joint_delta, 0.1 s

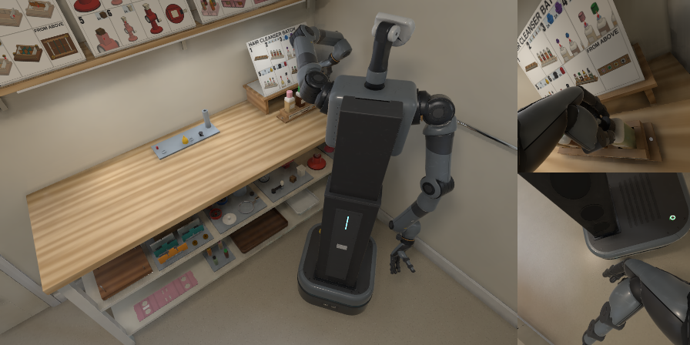R joints -22 20 -50 46 29 -41 -19, -119 -299 467, -80 -39 -46, 23 52 -82, 96, tips 17 -13 122, 29 106 123, 6 107 125, -18 107 121. L joints 102 48 -117 67 -92 81 -65, 650 269 1008, 0 0 -100, -18 -98 0, 23, tips 19 -27 123, 25 -67 125, 6 -66 124, -13 -41 59. Torso joints 706. Base. Camera -986 27 1896, 65 28 -70, 32 -94 -8

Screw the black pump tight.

R499501500503499498501500t500500500 L523582494620419370365485t499484496i499510497m500507498r500499498 B500500500
